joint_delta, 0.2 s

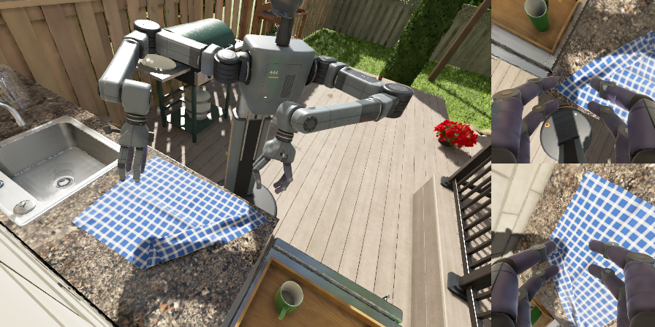R joints 79 126 -81 118 -94 65 2, 406 -612 236, 34 -20 -92, -93 8 -36, 50, tips 22 -35 176, 22 34 176, -22 35 176, -22 -35 176. L joints 96 21 -93 104 -102 73 -23, 520 -147 229, 33 -21 -92, -34 -94 10, 50, tips 22 35 176, 22 -34 176, -22 -34 176, -22 35 176. Torso joints 771. Camera 1010 -460 864, -66 28 -69, 26 96 14

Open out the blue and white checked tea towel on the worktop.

R484537465511511488523500i500500500m500501500r500499500 L486478492471507518561499t500499501i500500500m500500500r500500500
